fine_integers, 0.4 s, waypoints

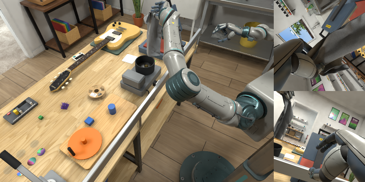R 521 -192 1155, 50 53 -69, 72 19 67, 50, tips 15 15 122, 24 80 123, 7 80 123, -9 31 78, -18 32 70. L 691 180 1342, 95 22 -22, -21 97 10, 0, tips 18 -50 120, 23 -63 123, 3 -47 123, -13 -50 120, -28 -65 107. Camera -66 728 1782, 58 -32 -75, -53 -85 -4
52091,-19246,115545,15151,23089,11687,4969,1454,1503,12194,2363,7965,12309,650,7979,12322,-859,3122,7808,-1846,3191,7024,69127,17966,134167,-1191,17958,2350,0,1835,-4996,11996,2255,-6253,12257,347,-4670,12282,-1259,-4984,11971,-2754,-6511,10743

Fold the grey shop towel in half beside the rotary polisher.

52115,-19235,115496,15150,23096,11691,4964,1467,1478,12195,2361,7985,12309,647,7984,12319,-861,3116,7754,-1819,3204,7050,76428,20649,133296,-2613,17514,2636,0,2184,-8078,9743,2025,-4214,11535,536,-3506,11643,-1259,-4978,11971,-2739,-6568,10743
